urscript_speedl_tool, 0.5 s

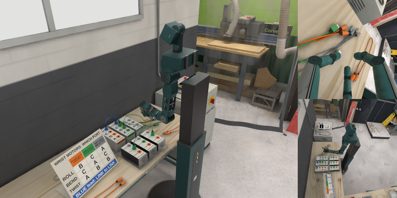R 25 1143 1751, 60 72 36, 75 -35 -56, 39, tips 0 -28 152, 24 14 152, -24 14 153. Base. Camera 1252, -1 48 88, 100 2 0

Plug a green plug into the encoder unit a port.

speedl(in_tool([-0.017, -0.008, 0.021, 0.00, 0.00, 0.00]), a=5)
rq_move(188)
set_thumb([0.000, 0.000, 0.000])
set_index([0.000, 0.000, 0.000])
set_middle([0.000, 0.000, 0.000])
set_base([0.000, 0.000, 0.000])
